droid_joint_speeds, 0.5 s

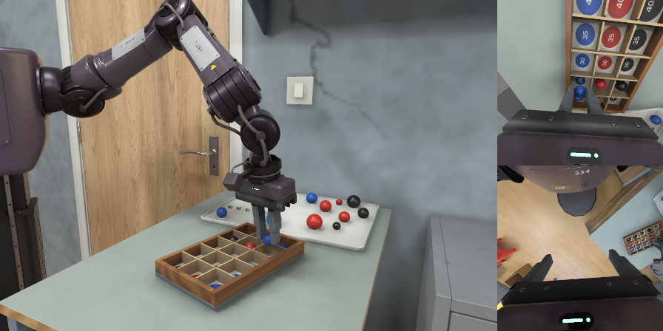R joints 158 11 -119 84 80 115 -42, 307 17 470, 0 0 -100, 0 100 0, 110. L joints -41 135 3 85 -53 30 -132, 469 530 66, -7 14 -99, -92 -39 0, 22. Torso joints 736. Base. Camera 1013 221 336, -88 43 -21, 44 90 1

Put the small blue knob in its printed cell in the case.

[0.00, 0.00, 0.00, 0.00, 0.00, 0.00, 0.00, 0.00, -0.05, -0.01, 0.01, -0.01, 0.03, -0.02, 0.01, 1.00, 0.000, 0.000, 0.000, 0.000]
